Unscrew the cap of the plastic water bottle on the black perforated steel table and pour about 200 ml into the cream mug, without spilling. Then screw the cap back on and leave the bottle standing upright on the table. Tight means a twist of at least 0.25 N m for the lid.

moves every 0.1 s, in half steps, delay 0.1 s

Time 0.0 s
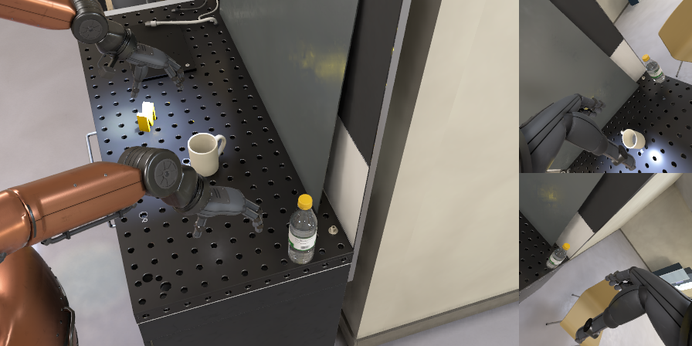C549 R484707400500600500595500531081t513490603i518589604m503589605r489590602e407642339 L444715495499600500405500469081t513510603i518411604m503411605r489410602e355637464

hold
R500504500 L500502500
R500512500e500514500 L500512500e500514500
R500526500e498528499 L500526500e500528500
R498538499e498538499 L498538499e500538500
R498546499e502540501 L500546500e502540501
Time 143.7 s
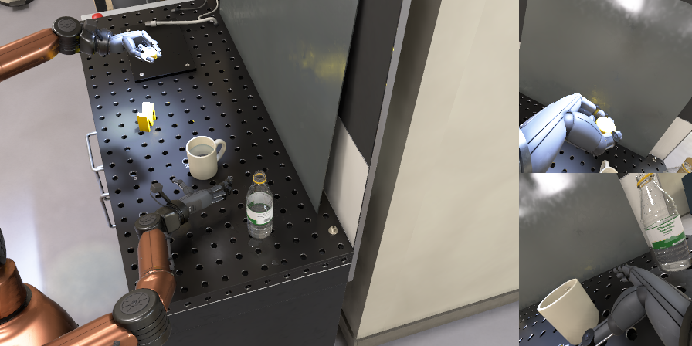C549 R461801507501518598600499499081t513469589i518611589m503610591r489611588e441771390 L435733547576529442440500420008t514478603i515454604m505461551r492463546e333725497

L498498499
Ri500499500
Rt500502502i500497503m501499501
Rt501507507i500491508m500494505r500497503
Rt500513511i500485512m500491508r500494506
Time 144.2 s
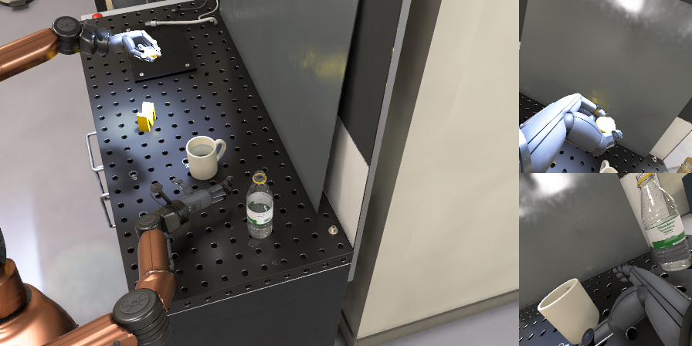C549 R461801507501518598600499500081t513470590i518609591m503610592r489611588e441771390 L435733547576529442440500420008t515478603i515454604m505461551r492463546e333725497

Rt501516511i500483511m500483511r500485511
Rt502514508i500486507m500488508r500483511
Rt501509505i500492504m500488507
Rt500505502m500494503r500492504
Rt498502501
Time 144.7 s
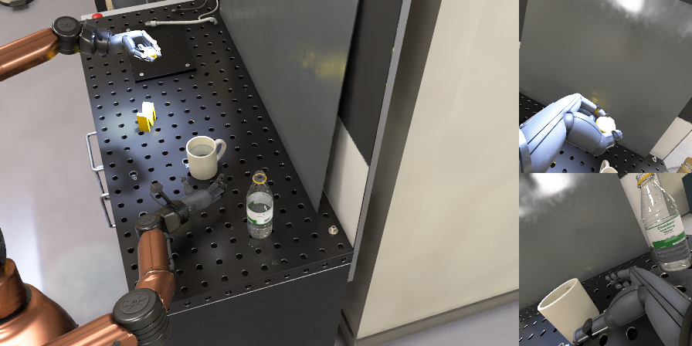C549 R461801507501518598600499500081t515488603i518590604m503592604r489592601e441771390 L435733547576529442440500420008t515478603i515454604m505461551r492463546e333725497

R499498497
R499496491
R501494483502502501500
R500488468504504502500
R501484451504506500500
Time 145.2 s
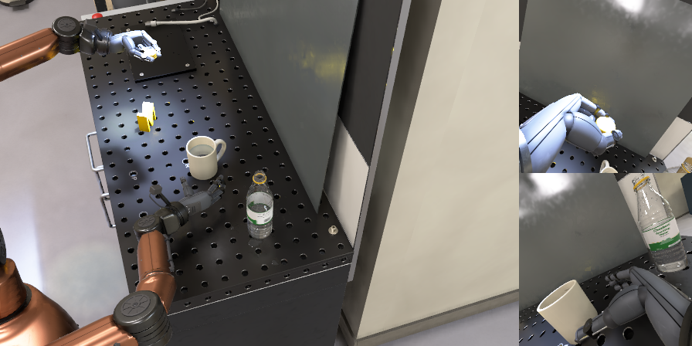C549 R461800504501517598600499499081t513490603i518589604m503590605r489590602e442771388 L435733547576529442440500420008t515478603i515454604m505461551r492463546e333725497

R500478433504510500500
R501474420504512500500e519482439
R506472412506514500500e518482430
R512472408507516499500e515480428
R517472407509516499500e511484431
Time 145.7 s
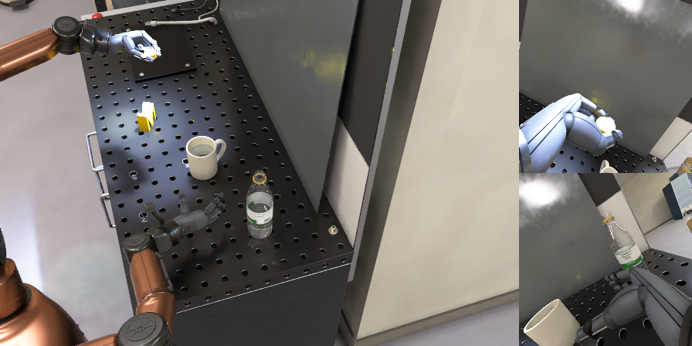C549 R462794484512513598599500488081t513490603i518589604m503590605r489590602e447766374 L435733547576529442440500420008t515478603i515454604m505461551r492463546e333725497

R524476412509518499500e508486434
R533480421510520498500e505494446
R541484433510518498500
R548486446508516497500
R555488456507516499500
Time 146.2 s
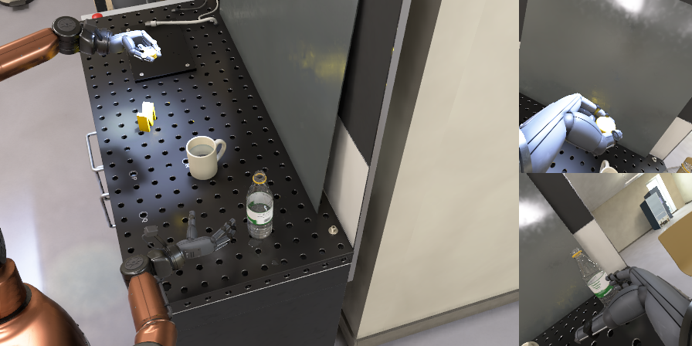C549 R471788463528505596596500472081t513490603i518589604m503590605r489590602e449763357 L435733547576529442440500420008t515478603i515454604m505461551r492463546e333725497

R556492469505514498500
R553494481503512497500
R546496489503510499500
R535498493502508501500
R526500496
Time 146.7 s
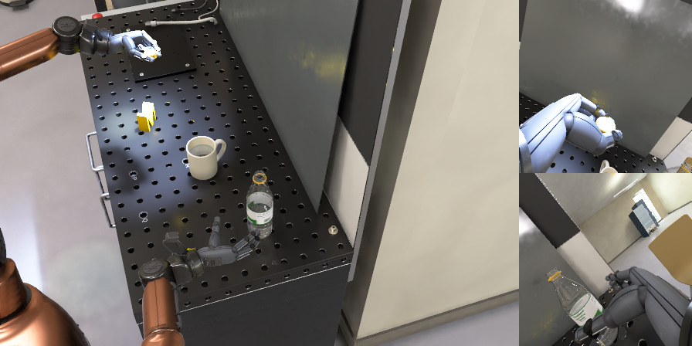C549 R486786456539500592592500461081t513490603i518589604m503590605r489590602e449764353 L435733547576529442440500420008t515478603i515454604m505461551r492463546e333725497

R517500496
R507500499501502498500
hold
hold
hold
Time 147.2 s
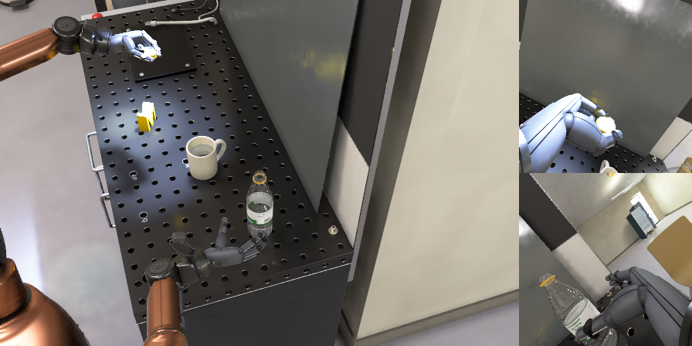C549 R489786456541500591591499459081t513490603i518589604m503590605r489590602e449764353 L435733547576529442440500420008t515478603i515454604m505461551r492463546e333725497

R504502510
R512506524
R520514545
R527518561
R527518565
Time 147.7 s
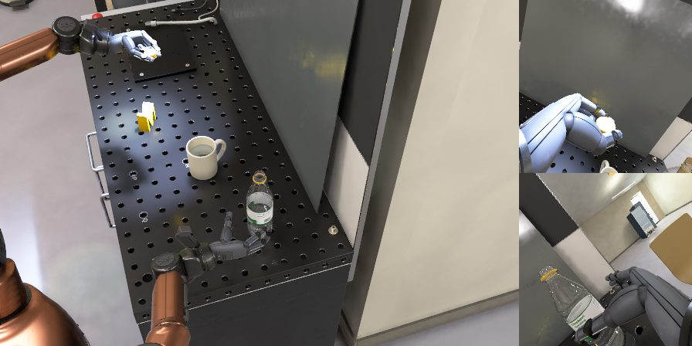C549 R492788463541499591591499459081t513490603i518589604m503590605r489590602e449766358 L435733547576529442440500420008t515478603i515454604m505461551r492463546e333725497

R527514561
R525510554
R520506545499500502500
R515504532
R509500521
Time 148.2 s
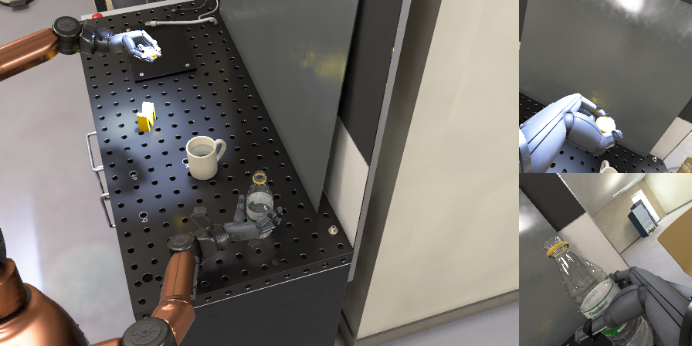C549 R499791478541500591591500459081t513490603i518589604m503590605r489590602e447772374 L435733547576529442440500420008t515478603i515454604m505461551r492463546e333725497

R505500509
hold
hold
hold
Rt500504501i500492501m500494500r500494500
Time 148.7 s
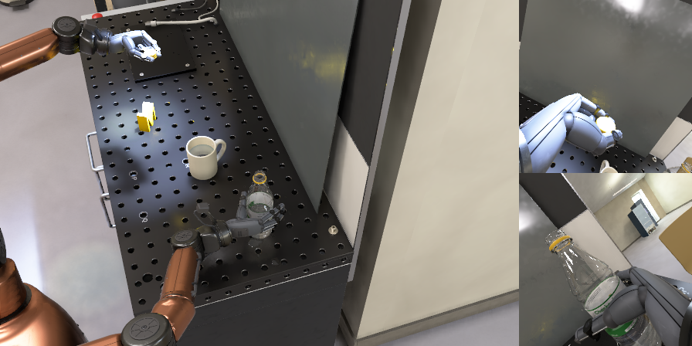C549 R500792480541500591591500459081t513490603i518589604m503590605r489590602e446773377 L435733547576529442440500420008t515478603i515454604m505461551r492463546e333725497

hold
Rt500508501i500493501m500494500r500494500
Rt499507500i500495500m500494500r500494500
Ri500495500m500494500r500494500
Rt500505500m500494500r500494500
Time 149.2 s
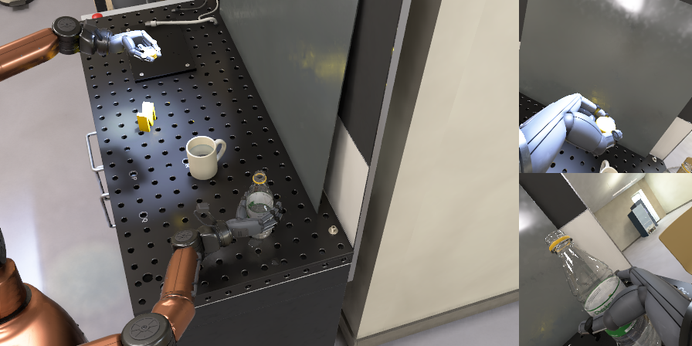C549 R500792480541500591591500459069t513498604i517579605m503581605r489581602e446773377 L435733547576529442440500420008t515478603i515454604m505461551r492463546e333725497

Rt500506500i500495500m500495500r500494500
Rt500506500i500495500m500495500r500494500
Rt500506500i500495500m500495500r500494500
Rt500505500i500495500m500495500r500494500
Rt500501500i500495500m500495500r500494500
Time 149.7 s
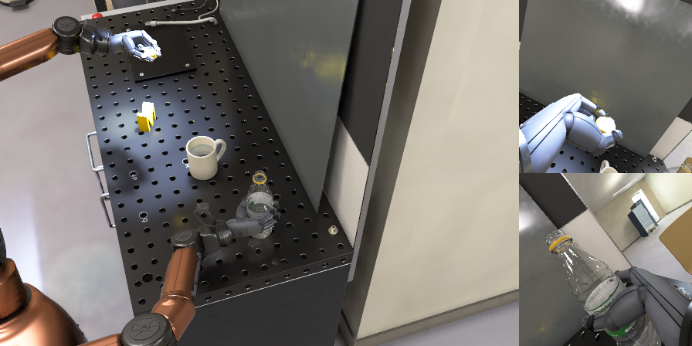C549 R500792480541500591591500459055t513505604i517572605m503573605r489572602e446773377 L435733547576529442440500420008t515478603i515454604m505461551r492463546e333725497

Ri501500500m500495500r500495500
Ri500501500m500495500r500500501
Rm500495500r500501500
Rt500509500i500495500m500499500r500499500
Rt501526497i500486499m500495499r500497499
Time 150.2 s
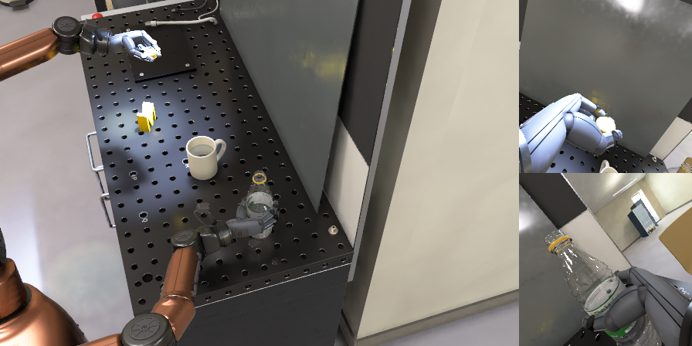C549 R500792480541500591591500459053t513504604i517571605m503568605r489570602e446773377 L435733547576529442440500420008t515478603i515454604m505461551r492463546e333725497

Rt503540490i500478496m500490497r501495500
Rt503542488i499476495m500487497r501493499
Rt503541486i499474494m500485496
Rt503540487r500492499
R498500499
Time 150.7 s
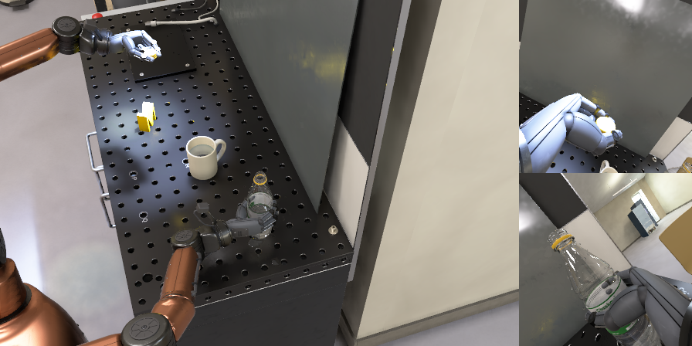C549 R500792480541500591591500459043t513512604i517567605m503567605r490569602e446773377 L435733547576529442440500420008t515478603i515454604m505461551r492463546e333725497

hold
hold
R500500500
hold
hold
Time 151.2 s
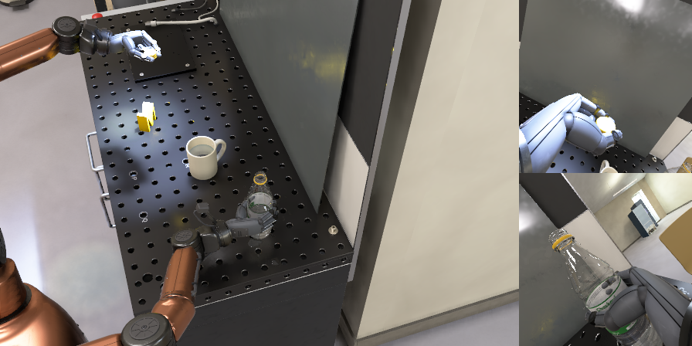C549 R500792480541500591591500459042t513512604i517567605m503566605r489569602e446773377 L435733547576529442440500420008t515478603i515454604m505461551r492463546e333725497

hold
hold
hold
R500496500
R500492500
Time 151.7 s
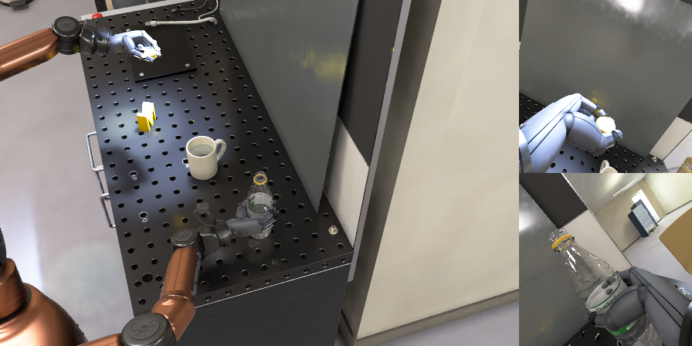C549 R500792480541500591591500459042t513512604i517567605m503566605r489569602e446773377 L435733547576529442440500420008t515478603i515454604m505461551r492463546e333725497

R498488499
R498486499
hold
hold
hold
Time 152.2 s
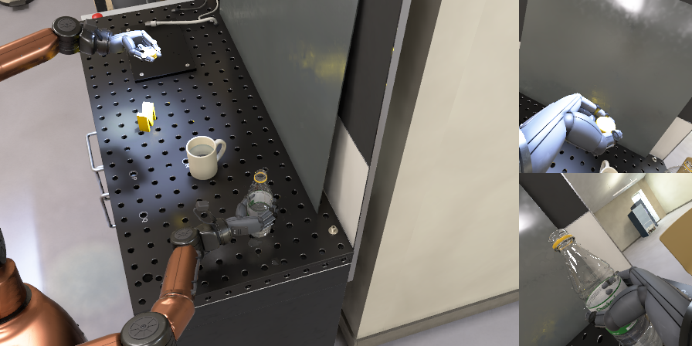C549 R500790480541500591591500459042t513512604i517567605m503566605r489569602e446772377 L435733547576529442440500420008t515478603i515454604m505461551r492463546e333725497

R500494500t502539487r501492499 L500496500
R500484500e501494498 L500484500e502486501
R500468500e501478498 L499470497e500470500
R499454497e501460498 L499456497e500460500
R499446497e501452498 L498448499e503458499
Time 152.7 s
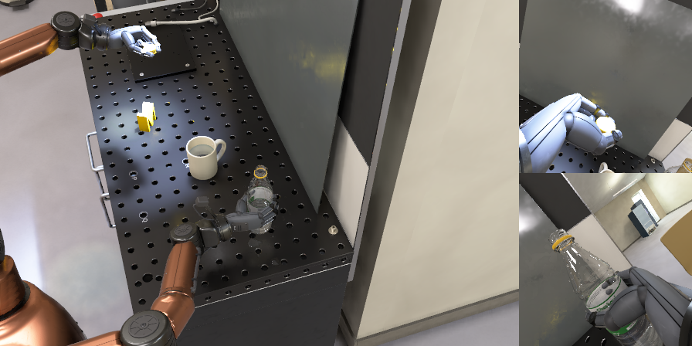C549 R500785480541500591591500459042t513512604i517567605m503566605r489569602e446769377 L435729547576529442440500420008t515478603i515454604m505461551r492463546e333722497

R500452500e500454500 L500452500e503458499
R500458500e500458500 L500458500e500458500
R498458499e500460500 L498460499e500458500
R498458499e500460500 L498460499e500460500
R498460499e500460500 L498460499e500462500
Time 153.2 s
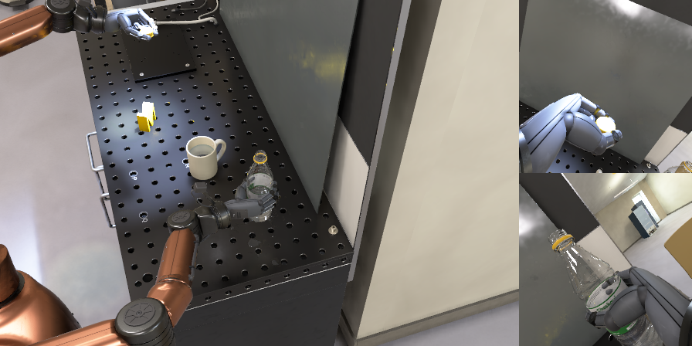C549 R500773480541500591591500459042t513512604i517567605m503566605r489569602e446757376 L435716547576529442440499420008t515478603i515454604m505461551r492463546e333710497

R500462500e500462500 L500460500e500462500
R500460500e500462500 L500460500e500462500
R501462498e500462500 L498464499e499462502
R499474497e500468500 L498474499e497466503
R498490499 Le497482503
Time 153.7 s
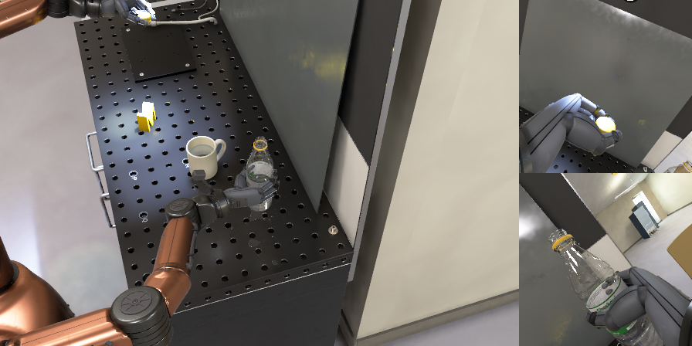C549 R500763480541500591591500459042t513512604i517567605m503566605r489569602e446747376 L435706547576529442440500420008t515478603i515454604m505461551r492463546e333700497

hold
hold
hold
hold
R494498493500498500500 L502500490
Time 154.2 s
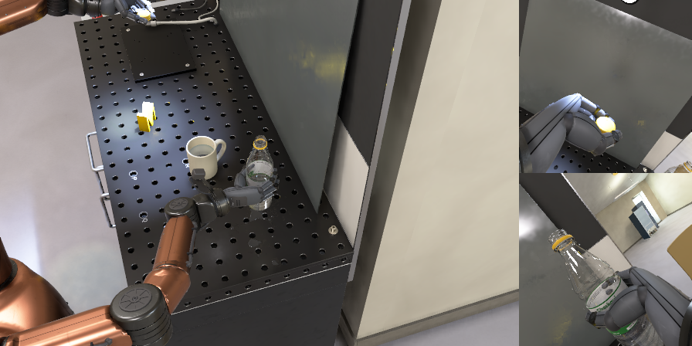C549 R500762480541500591591500459042t513512604i517567605m503566605r489569602e446745376 L435706547576529442440500420008t515478603i515454604m505461551r492463546e333698497

R489500489 L507504479500498500500
R479502478500494500500 L514510462500496500500
R470506468500492500500 L520516448500494500500
R460510455500488500500 L527522431500490500500
R450512449500486500500 L533528416500488500500
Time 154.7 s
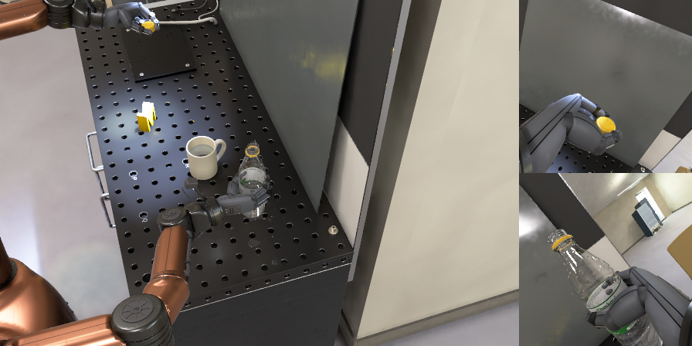C549 R494764475536500593593500464042t513512604i517567605m503566605r489569602e448744370 L439709538578529445443500418008t515478603i515454604m505461551r492463546e330694494

R442514441500484500500 L537532407500488500500
R437516437500482500500t501539487m502486497r500492499 L539532406499488502500
R434518434500480500500 L539534406499488502500
R434518434500480500500 L538534403502488501500t500473489i502518491
R438516440501482498500e494506426 L536532404502486501500
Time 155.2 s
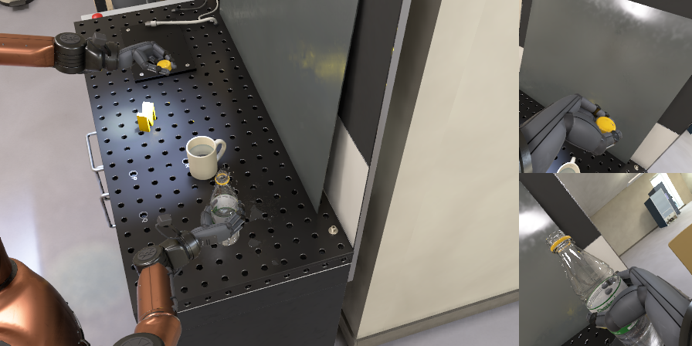C549 R477769458521500598598500479042t511512604i517567605m504565605r489569602e449742351 L450718513584529454452499412008t515478603i515454604m505461551r492463546e326694492

R446514447501484498500 L537530407500486500500
R456512454500486500500t505538487m500488496 L540532404500488500500
R465508464500488500500 L540532404500488500500
R475506477 L538532410500486500500
R485504485500496500500 L535532411500488500500
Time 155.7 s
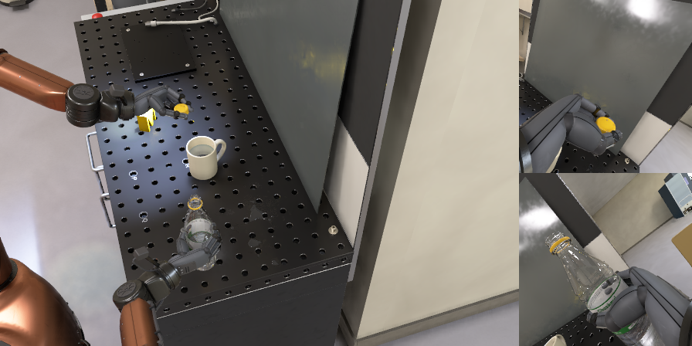C549 R465772445508500600600500492041t511512604i517567605m504565605r489569602e447742335 L461727488589529465463499407008t515478603i515454604m505461551r492463546e336704503

L531530415499490502500e592504497
L527528420501492503500e591508495
L523526425
L517522429500498500500
Rt506538487 L512520434
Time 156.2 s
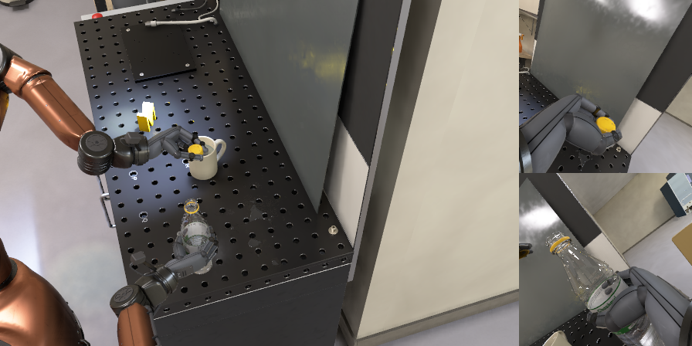C549 R464773444507500600600500493041t511512604i517567605m504565605r489569602e447743333 L469735466591530471470500405008t515478603i515454604m505461551r492463546e360705502

L509520441
L509516452e551516487
L508512460
L505508472
L501504483
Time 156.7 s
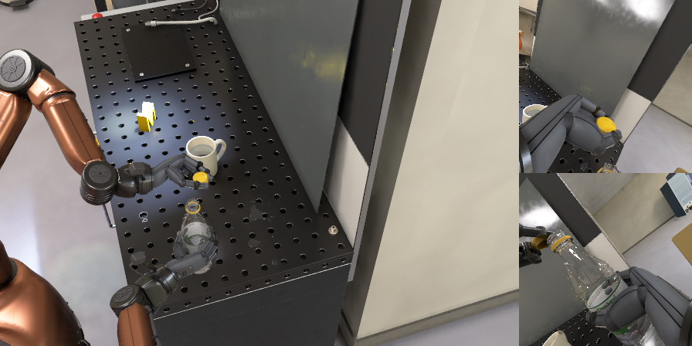C549 R464773444507500600600500493041t512512604i517567605m504565605r489568602e447743333 L472739452591529471470499405008t515478603i515454604m505461551r492463546e376709498

L499502493
L499500497
hold
hold
L500498500
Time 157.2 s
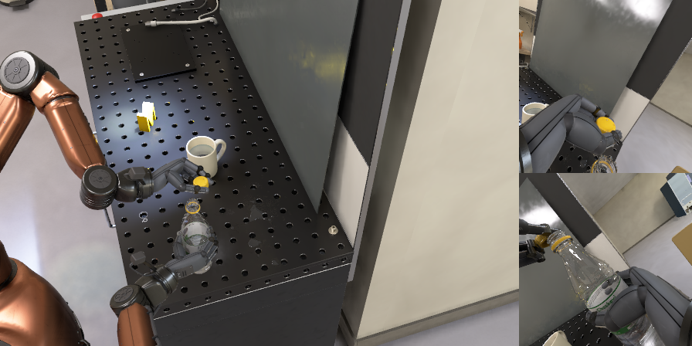C549 R464773444507500600600500493041t512512604i517567605m504565605r489568602e447743333 L472740450591529471470499405008t515478603i515454604m505461551r492463546e378709497

R499498502503500499500m499487496
R500498504
R501500503505500498500
R501498503
R501498503503500499500
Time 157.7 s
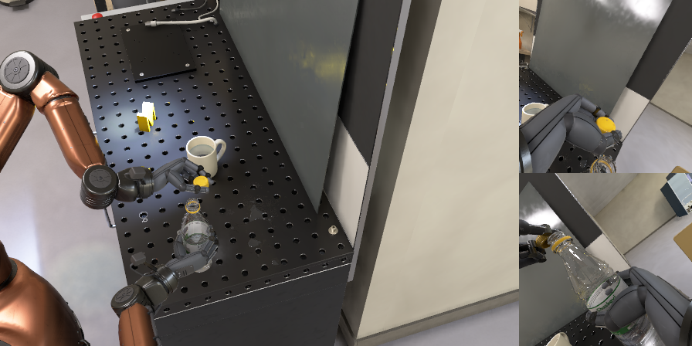C549 R464773445507497600600499493041t512512604i517567605m503565605r489568602e447744334 L472740450591529471470499405008t515478603i515454604m505461551r492463546e378709497

hold
hold
hold
L496500494
L494500489
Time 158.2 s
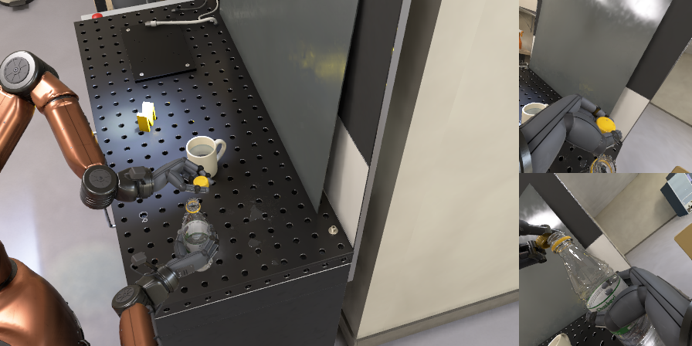C549 R464772445507496600600499493041t512512604i517567605m503565605r489568602e447745334 L472740450591529471470499405008t515478603i515454604m505461551r492463546e378709497

L489502480
L485502474
L484504470
L486504472
L490506478
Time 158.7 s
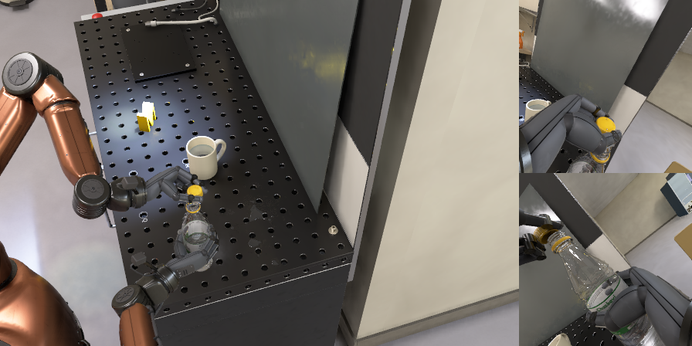C549 R464772445507496600600499493041t512512604i517567605m503565605r489568602e447745334 L469741444591529471470499405008t515478603i515454604m505461551r492463546e381708495

L493506486
L497504492
L498502495
hold
hold
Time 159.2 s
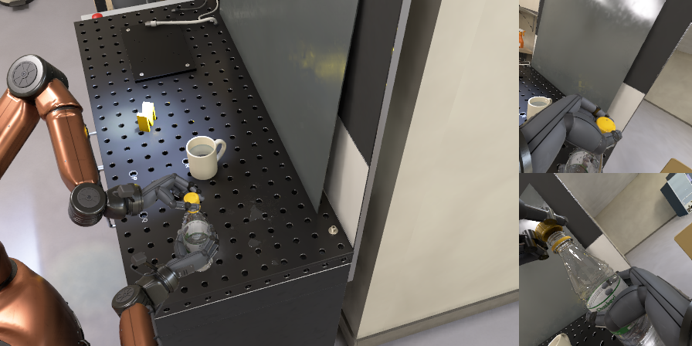C549 R464772445507496600600499493041t512512604i517567605m503565605r489568602e447745334 L468742441591529471470499405008t515478603i515454604m505461551r492463546e383708493

hold
L499502502
L501506503e506512502
L502508501
R500500500 L502506501
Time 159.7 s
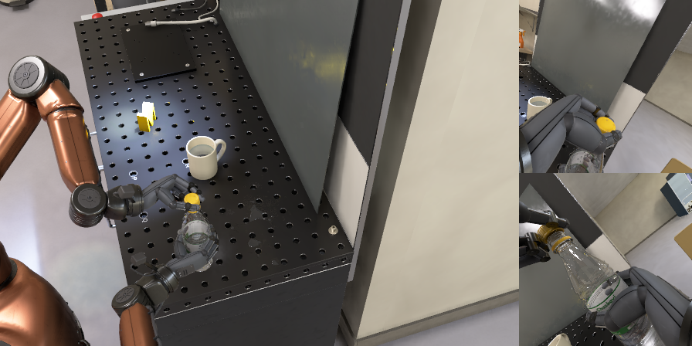C549 R464772445507496600600499493041t512512604i517567605m503565605r489568602e447745334 L468743441591529471470499405008t515478603i515454604m505461551r492463546e384709493

hold
L499500502
L497500501
L496500500t499473489i503519491
L496500498
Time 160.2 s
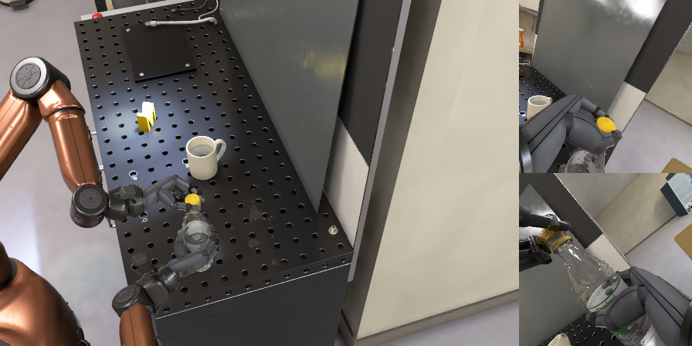C549 R464773445507496600600499493041t512512604i517567605m503565605r489568602e447745334 L468744442591529471470499405008t515478603i515454604m505461551r492463546e384710494

L497500497
L500500496
L502500496
L503500499
Ri501475495m500487495 L502500501
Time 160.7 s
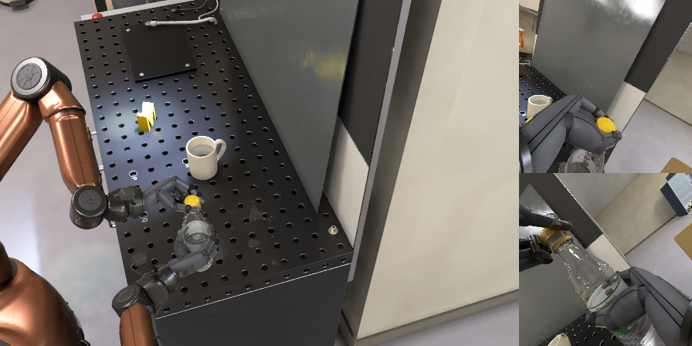C549 R464773445507496600600499493041t512512604i517567605m503565605r489568602e447745334 L468744441591529471470499405008t514478603i514454604m505461551r492463546e385710493

L501500503
L501500503
L499502502
L498504499
L496504498
